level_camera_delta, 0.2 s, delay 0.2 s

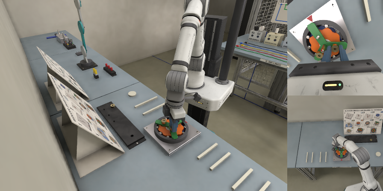R 102 541 545, -1 100 0, 20 0 -98, 23. Camera 619, -3 56 82, 100 4 0

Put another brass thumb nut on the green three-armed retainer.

R501500500499595499486
